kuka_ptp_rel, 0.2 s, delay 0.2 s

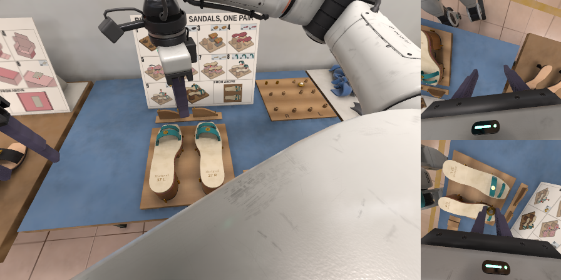R joints 96 35 -81 103 -81 102 -8, 433 -138 162, -1 0 -100, 97 -23 -1, 25. L joints 111 43 -101 101 106 -91 52, 456 202 158, 0 0 -100, 7 100 0, 76. Torso joints 351. Head -31 55. Camera 132 -38 459, 49 -30 -82, -52 -85 0

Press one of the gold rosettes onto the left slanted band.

R: PTP_REL {A1 -1.70, A2 -2.26, A3 -1.82, A4 -1.11, A5 -2.11, A6 -2.43, A7 0.33}
R: GRIP(0.0)
L: PTP_REL {A1 -0.05, A2 -0.10, A3 -0.04, A4 -0.02, A5 -0.04, A6 0.05, A7 0.07}
